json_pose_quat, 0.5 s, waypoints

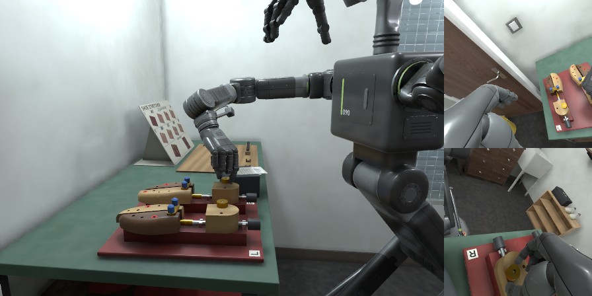R 456 3 105, 0 0 -100, -48 88 0, 20, tips 14 22 124, 15 71 125, 7 43 74, -10 40 66, -21 39 59. L 358 224 445, 0 0 -100, -100 -10 0, 96, tips 15 12 123, 21 -106 124, 4 -106 125, -13 -107 122, -28 -104 102. Base. Camera 589 769 361, -15 -96 -22, -99 16 0
{"right": {"position": [0.456, 0.003, 0.105], "rotation": [0.003, 0.247, -0.969, 0.002], "gripper": 0.020, "thumb": [0.014, 0.022, 0.124], "index": [0.015, 0.071, 0.125], "middle": [0.007, 0.043, 0.074], "ring": [-0.010, 0.040, 0.066], "little": [-0.021, 0.039, 0.059]}, "left": {"position": [0.358, 0.224, 0.445], "rotation": [0.001, 0.741, -0.671, 0.000], "gripper": 0.096, "thumb": [0.015, 0.012, 0.123], "index": [0.021, -0.106, 0.124], "middle": [0.004, -0.106, 0.125], "ring": [-0.013, -0.107, 0.122], "little": [-0.028, -0.104, 0.102]}, "base": [0.000, 0.000, 0.000]}

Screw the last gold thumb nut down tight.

{"right": {"position": [0.456, 0.005, 0.106], "rotation": [0.002, 0.618, -0.786, 0.001], "thumb": [0.014, 0.023, 0.124], "index": [0.015, 0.070, 0.125]}, "left": {"position": [0.358, 0.226, 0.445], "rotation": [0.002, 0.741, -0.671, 0.000]}}
